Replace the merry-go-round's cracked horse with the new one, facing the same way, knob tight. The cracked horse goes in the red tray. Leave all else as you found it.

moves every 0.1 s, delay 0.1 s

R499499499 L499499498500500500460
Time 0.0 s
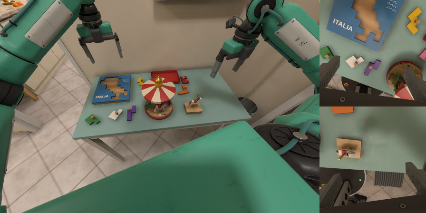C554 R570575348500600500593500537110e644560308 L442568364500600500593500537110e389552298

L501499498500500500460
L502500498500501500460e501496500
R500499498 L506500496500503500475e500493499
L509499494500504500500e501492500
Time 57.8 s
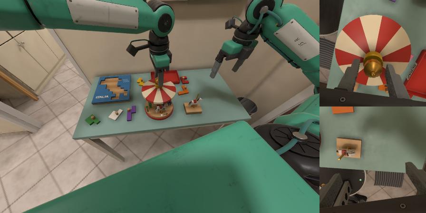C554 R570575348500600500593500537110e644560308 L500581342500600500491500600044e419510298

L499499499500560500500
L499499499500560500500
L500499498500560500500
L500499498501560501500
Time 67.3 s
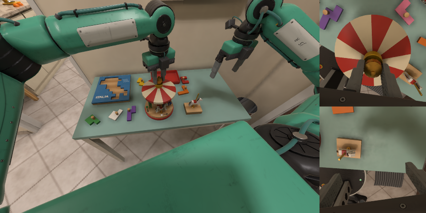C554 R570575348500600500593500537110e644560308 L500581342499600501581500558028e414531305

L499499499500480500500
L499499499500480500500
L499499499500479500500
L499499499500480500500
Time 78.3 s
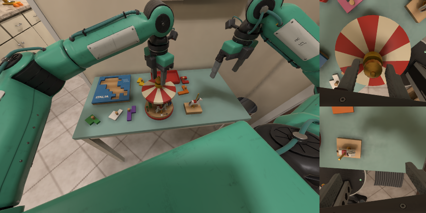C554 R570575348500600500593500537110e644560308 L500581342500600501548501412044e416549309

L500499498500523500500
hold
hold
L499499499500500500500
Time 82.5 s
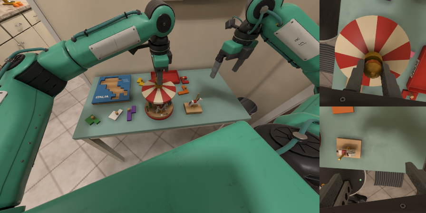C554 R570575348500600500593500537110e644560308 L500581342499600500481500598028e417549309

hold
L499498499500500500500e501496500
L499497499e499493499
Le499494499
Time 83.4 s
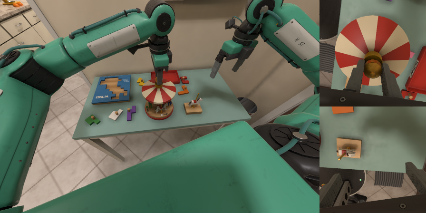C554 R570575348500600500593500537110e644560308 L500580342499600500482500598028e416547309

L500498498
Le500492499
L499498499
L499498499e501491499
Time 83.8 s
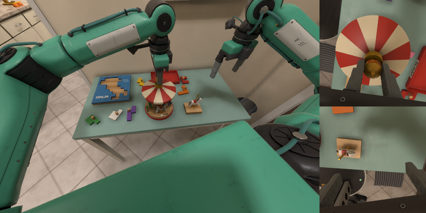C554 R570575348500600500593500537110e644560308 L500580342499600500482500598028e416544308

L499498499e501492499
Le500493499
L499498498
Le500494499
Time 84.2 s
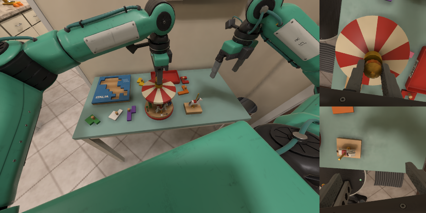C554 R570575348500600500593500537110e644560308 L500580342499600500481500598028e415541308

hold
hold
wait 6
L500500498
L500501498
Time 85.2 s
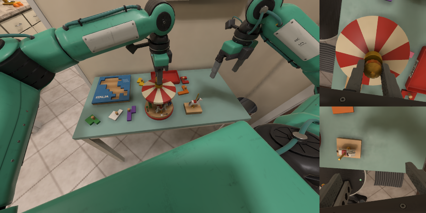C554 R570575348500600500593500537110e644560308 L500580342499600500481500598028e415540307

L499501499
L499500499
hold
hold
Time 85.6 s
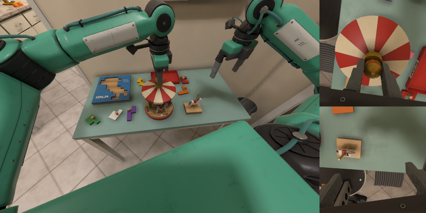C554 R570575348500600500593500537110e644560308 L500581342499600500482500598028e415540307

L499499499500500500516
hold
hold
hold
L500499498
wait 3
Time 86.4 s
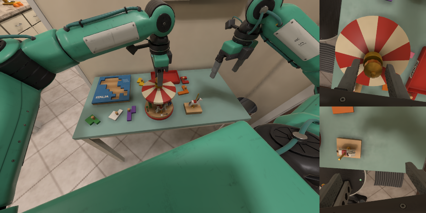C554 R570575348500600500593500537110e644560308 L500581342499600500482500598044e415540307

L499499499500513500500
L499499499500537500500
L500499499500554500500
L500499499500560500500
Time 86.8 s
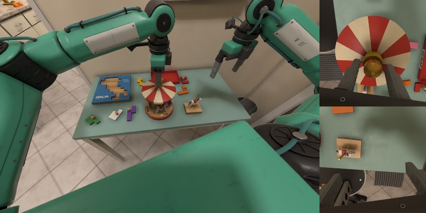C554 R570575348500600500593500537110e644560308 L500580342499600500528500596044e415543308

L500500499500561500500
L499500499500560500500
L499499498500560500500
L499499498500560501500
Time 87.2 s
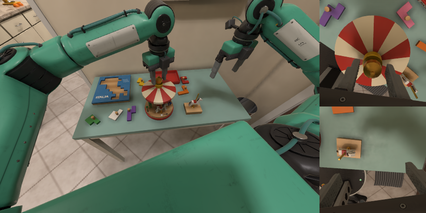C554 R570575348500600500593500537110e644560308 L500581342499600501592500538044e415546308

L500499499500561501500
L500499499500561500500
L499499499499560500500
L499499499500560501500
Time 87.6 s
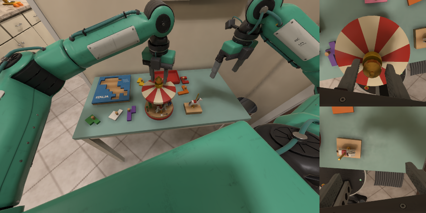C554 R570575348500600500593500537110e644560308 L500581342500600501587501451044e416549309

L500499498500560500500
L500500498500560500500
L499500499500547500500
L499499499500523501500
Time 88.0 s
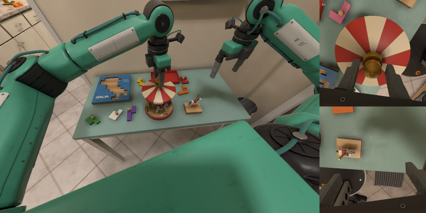C554 R570575348500600500593500537110e644560308 L500581342501600501524501403044e416551309

hold
L500499498
hold
hold
hold
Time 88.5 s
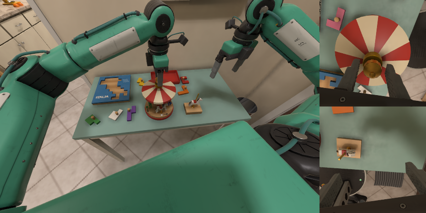C554 R570575348500600500593500537110e644560308 L500581342500600501519501402044e417551309

L499499499500500499497
hold
L499499498500500500497
L500499498
L500499499500500500497
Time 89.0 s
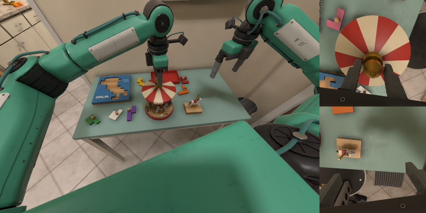C554 R570575348500600500593500537110e644560308 L500581342500600501519501402038e416551309

hold
L499499499501500500497
hold
L500499498500500500497
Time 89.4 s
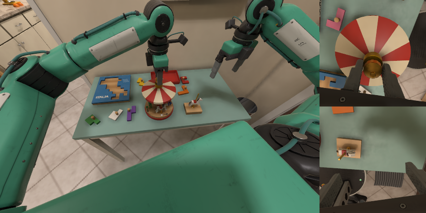C554 R570575348500600500593500537110e644560308 L500581342500600501519501402032e416551309

hold
L499499498500500500497
hold
hold
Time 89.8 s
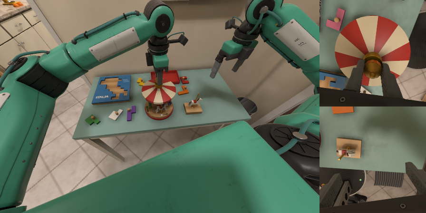C554 R570575348500600500593500537110e644560308 L500581342500600501519501402028e416551309

L499499499
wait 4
L499499498500488500500
L499499498500466500500
L499499499500449500500
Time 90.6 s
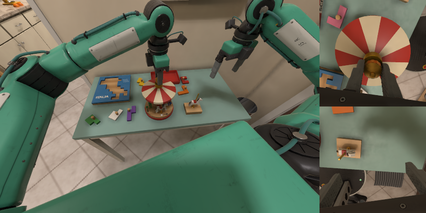C554 R570575348500600500593500537110e644560308 L500581342500600501540501409028e416551309

L499499499501444500500
L499499498501444500500
L500499498500444499500
L500499499500444499500
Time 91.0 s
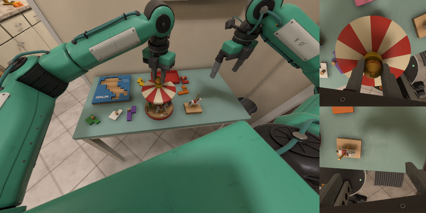C554 R570575348500600500593500537110e644560308 L500581342499600501595501469028e416551309

L499499499500444500500
L499499498500444500500
L500499498501444500500
L500499498501443500500
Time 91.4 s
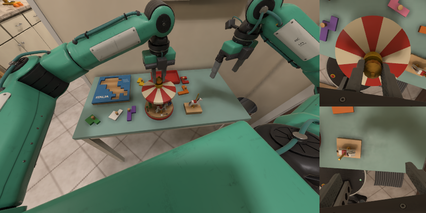C554 R570575348500600500593500537110e644560308 L500581342499600501587501550028e417551309

L499499498501444500500
L500499498500444499500
L500499499500444499500
L500499498500444500500
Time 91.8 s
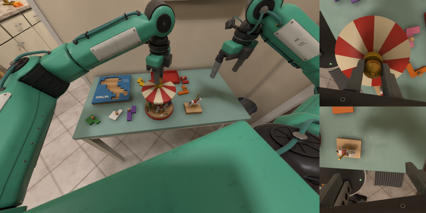C554 R570575348500600500593500537110e644560308 L500581342499600500521500598028e417551309

L500499498501456500500
L500499499501479500500
hold
hold
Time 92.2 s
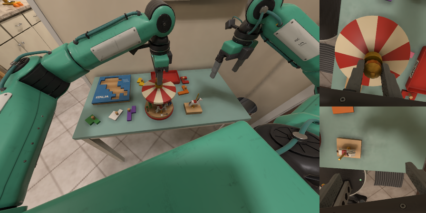C554 R570575348500600500593500537110e644560308 L500581342498600500482500598028e417551309

L500498499500500500500e501496500
L500497499e499491499
hold
hold
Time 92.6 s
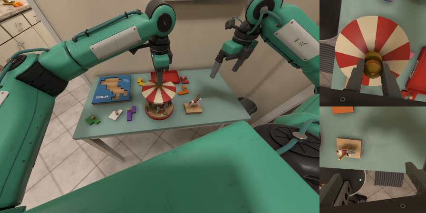C554 R570575348500600500593500537110e644560308 L500580342498600500481500598028e417549309

hold
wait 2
Le499494499
L500498498
Le500491499
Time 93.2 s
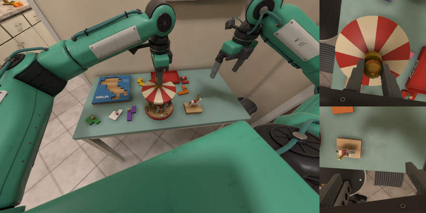C554 R570575348500600500593500537110e644560308 L500580342498600500482500598028e417547309

hold
L499497499e499494499
Le500492499
hold
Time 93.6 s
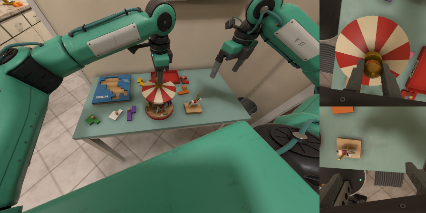C554 R570575348500600500593500537110e644560308 L500580342498600500482500598028e416544308

Le500494499
hold
hold
hold
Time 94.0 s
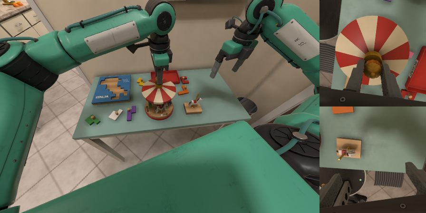C554 R570575348500600500593500537110e644560308 L500580342498600500482500598028e416542308

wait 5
L500500499
hold
L500501498
hold
L499500499
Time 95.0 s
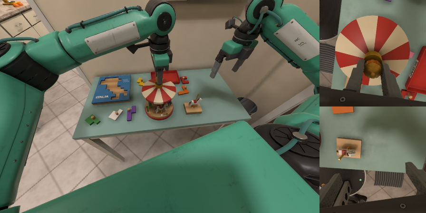C554 R570575348500600500593500537110e644560308 L500580342498600500482500598028e416542308

hold
hold
L499499499500500500516
hold
hold
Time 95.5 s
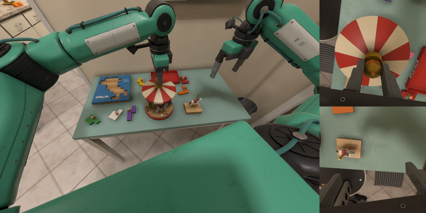C554 R570575348500600500593500537110e644560308 L500580342498600500482500598041e416542308

L500499498
hold
hold
hold
L499499499500511500500
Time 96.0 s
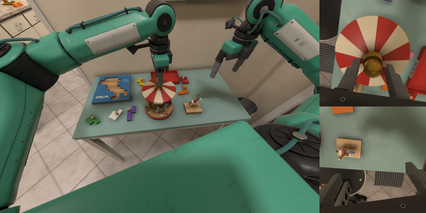C554 R570575348500600500593500537110e644560308 L500580342498600500482500598044e416542308

L499499499500535500500
L499499499500553500500
L500499498500559500500
L500500498500560500500
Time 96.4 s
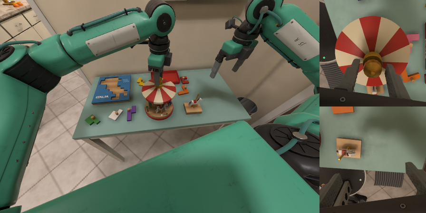C554 R570575348500600500593500537110e644560308 L500580342498600501547500588044e416545308

L499500499500560500500
L499499499500560500500
L499499499500561501500
L500499499500560501500
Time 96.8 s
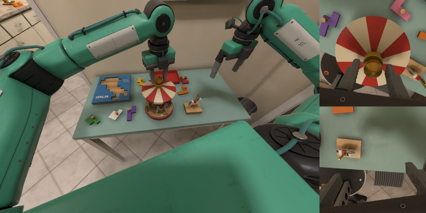C554 R570575348500600500593500537110e644560308 L500580342499600502598501518044e416548309

L500499498500560500500
L500499498499561500500
L499500498500560501500
L500500499500560501500
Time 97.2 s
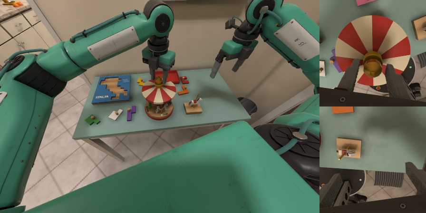C554 R570575348500600500593500537110e644560308 L500581342500600502576501435044e416550309

L500499499500560500500
L500499498500549500500
L499499498500526500500
hold
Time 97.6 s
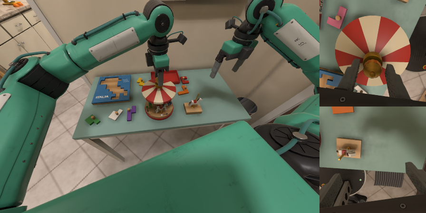C554 R570575348500600500593500537110e644560308 L500581342501600501519501402044e416552309

hold
hold
hold
L500499499500500500497
hold
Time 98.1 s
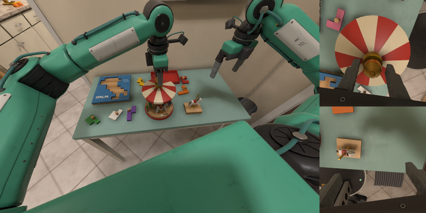C554 R570575348500600500593500537110e644560308 L500581342501600501518501402041e417552309

L499499499500500500497
hold
L499499498500500500497
hold
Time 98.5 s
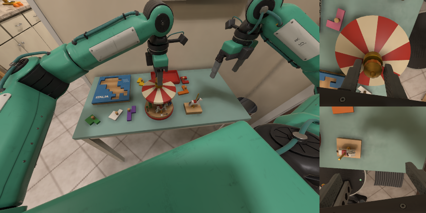C554 R570575348500600500593500537110e644560308 L500581342501600501518500402035e416552309

L500499499500500500497
hold
L499499499501500500497
L499499498
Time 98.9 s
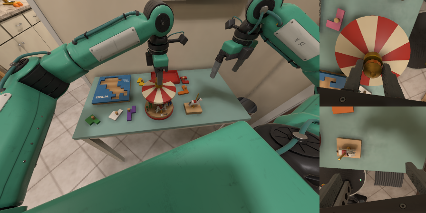C554 R570575348500600500593500537110e644560308 L500581342501600501518501402029e416552309

L499499498500500500497
hold
hold
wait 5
L500499499500489500500
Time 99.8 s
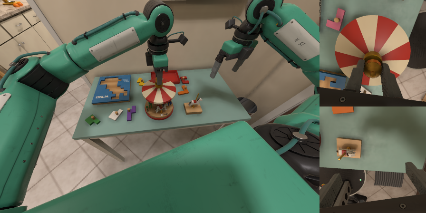C554 R570575348500600500593500537110e644560308 L500580342500600501518501402028e416552309

L500499499500467500500
L499499499501451500500
L499499499501445500500
L499499499501444499500
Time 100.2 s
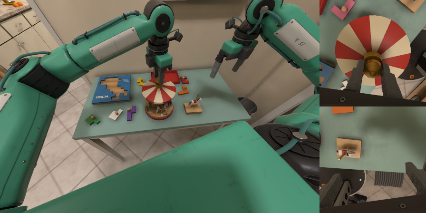C554 R570575348500600500593500537110e644560308 L500580342500600502565501424028e417552309

L500499498501444499500
L499499498500443499500
L499499499500443500500
L499499499500444500500
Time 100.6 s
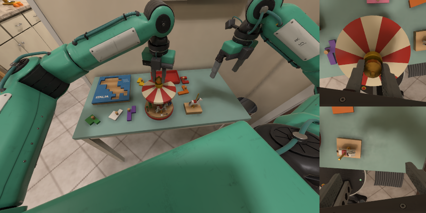C554 R570575348500600500593500537110e644560308 L500580342499600502600501498028e417552309

L500499499501444500500
L499499499501444500500
L499499498500444499500
L499499499500444499500
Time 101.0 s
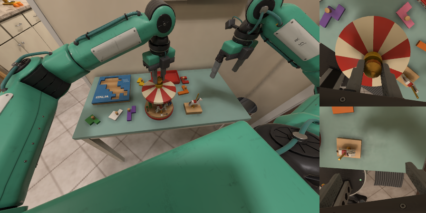C554 R570575348500600500593500537110e644560308 L500580342498600501569501572028e417552309

L499499499501444500500
L500499499501444500500
L500499499501454500500
L499499498500476500500
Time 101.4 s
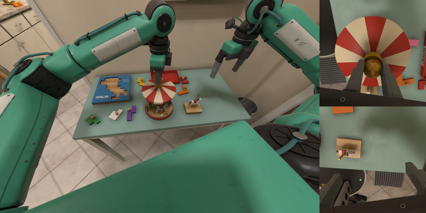C554 R570575348500600500593500537110e644560308 L500580342498600500494500600028e418553310

L499499498500493500500
hold
hold
L500498499e497482498
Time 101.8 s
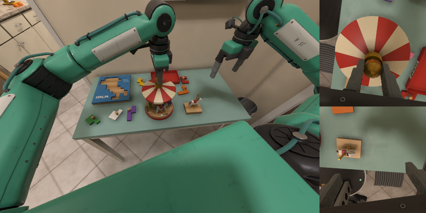C554 R570575348500600500593500537110e644560308 L500580342498600500481500598028e418553310

L499497499500500500500e496474497
Le498484498
hold
hold
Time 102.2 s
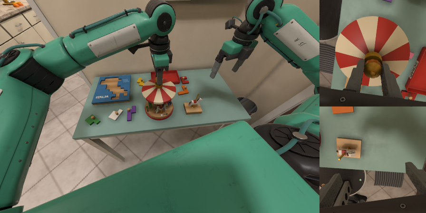C554 R570575348500600500593500537110e644560308 L500580342498600499481500598028e416546309

hold
L500498498e499496499
Le500492499
L499497498
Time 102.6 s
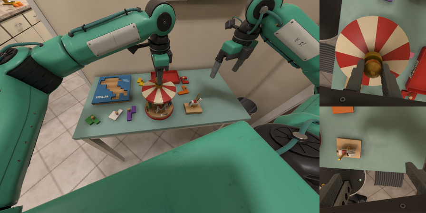C554 R570575348500600500593500537110e644560308 L500580342498600499481500598028e416544308

Le500493499
L499498499
Le501492499
L500498499
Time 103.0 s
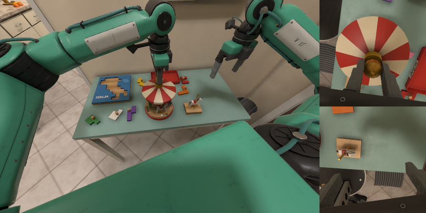C554 R570575348500600500593500537110e644560308 L500580342498600499481500598028e416541308

Le502492499
hold
hold
hold
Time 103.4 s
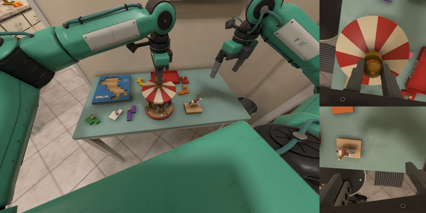C554 R570575348500600500593500537110e644560308 L500579342498600499481500598028e416539307

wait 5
L499500499
L499501499
L499501498
hold
L500500499
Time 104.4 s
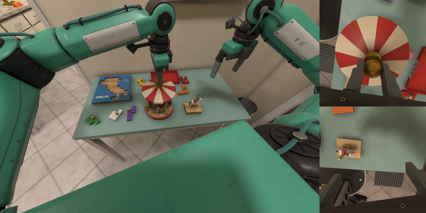C554 R570575348500600500593500537110e644560308 L500580342498600499481500598028e415540307

hold
hold
hold
L499499499500500500516
hold
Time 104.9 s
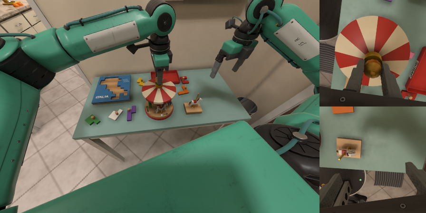C554 R570575348500600500593500537110e644560308 L500580342498600499481500598028e416540307

hold
L500499498
hold
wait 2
L499499499500513500500
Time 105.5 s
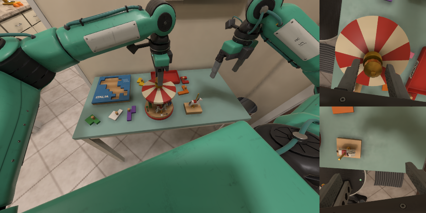C554 R570575348500600500593500537110e644560308 L500580342498600499481500598044e416540307

L499499499500537500500
L499499498500554500500
L499500499500560500500
L499500499500560500500
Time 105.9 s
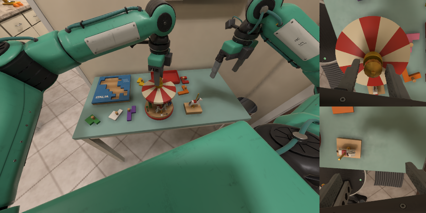C554 R570575348500600500593500537110e644560308 L500580342498600501549500587044e416543308

L500499499500560500500
L500499499500560500500
L499499498500561501500
L499499498500560501500
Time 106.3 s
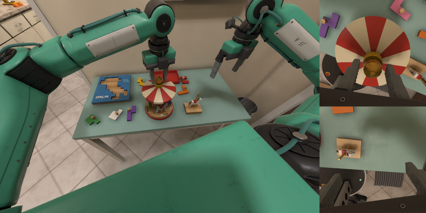C554 R570575348500600500593500537110e644560308 L500580342499600502599501517044e416546308

L500499499500560500500
L500499499499560500500
L499499498500560501500
L500499498500560501500
